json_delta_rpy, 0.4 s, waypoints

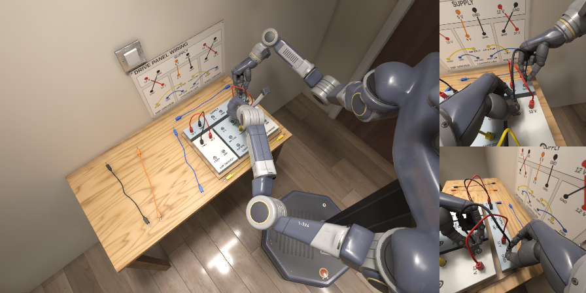R 486 -421 89, -8 52 -85, 99 17 1, 2, tips 15 34 125, 16 56 126, 7 45 63, -10 43 56, -22 42 51. L 456 -332 90, -25 -45 -86, -86 50 -1, 0, tips 16 -38 124, 16 -59 125, 7 -45 63, -10 -43 56, -22 -42 51. Base. Camera 409 293 957, 12 -44 -89, -98 -19 -3

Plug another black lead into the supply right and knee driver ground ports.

{"right": {"position": {"x": 0.2, "y": -0.1, "z": -11.0}, "rotation": {"roll": -0.2, "pitch": 0.6, "yaw": 0.1}, "grip": 0.00, "thumb": {"thumb_x": 1.6, "thumb_y": 9.7, "thumb_z": -2.5}, "index": {"index_x": 1.7, "index_y": -9.3, "index_z": -3.1}, "middle": {"middle_x": 0.0, "middle_y": 0.0, "middle_z": 0.1}, "ring": {"ring_x": -0.4, "ring_y": -0.5, "ring_z": -0.7}, "little": {"little_x": 0.4, "little_y": 0.0, "little_z": 0.0}}, "left": {"position": {"x": 1.0, "y": 0.4, "z": -9.6}, "thumb": {"thumb_x": 2.3, "thumb_y": -15.1, "thumb_z": -5.2}, "index": {"index_x": 2.9, "index_y": 15.4, "index_z": -5.9}, "middle": {"middle_x": -0.1, "middle_y": 0.5, "middle_z": 0.6}, "ring": {"ring_x": -0.4, "ring_y": 0.4, "ring_z": -0.5}, "little": {"little_x": 0.4, "little_y": 0.0, "little_z": 0.0}}}
